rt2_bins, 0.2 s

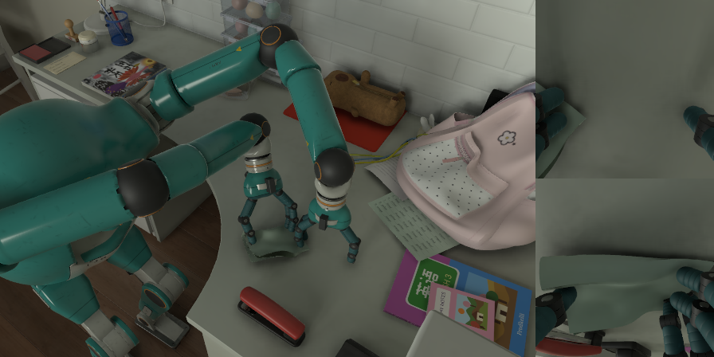R 418 226 29, 42 -32 -85, 43 89 -13, 80, tips 0 -49 145, 12 50 146, -12 46 147. L 541 264 20, 6 -6 -100, 99 12 6, 99, tips 0 59 146, 12 -57 146, -12 -57 147. Camera 754 -259 829, -40 56 -73, 82 57 -1

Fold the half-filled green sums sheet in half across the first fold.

0 125 129 128 128 128 111 113 128 129 128 128 127 128 128 127 128 128 128 128 128 128 128 85 128 128 128 128 128 128 128 128 128
